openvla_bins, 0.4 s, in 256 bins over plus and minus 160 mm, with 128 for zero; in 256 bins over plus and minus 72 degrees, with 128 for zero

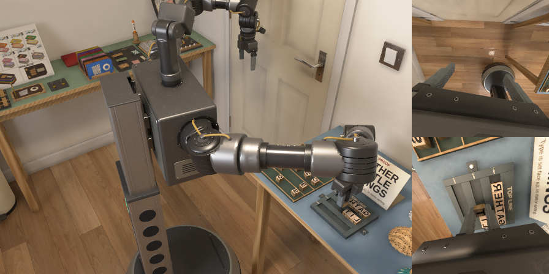R 479 222 1301, 4 77 63, 85 -36 39, 23. L 193 -352 1759, 4 77 63, 36 58 -73, 110. Base. Camera 1070, -4 -77 -63

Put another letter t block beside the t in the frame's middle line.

129 130 128 128 128 128 0 128 128 128 128 128 128 255 128 128 128
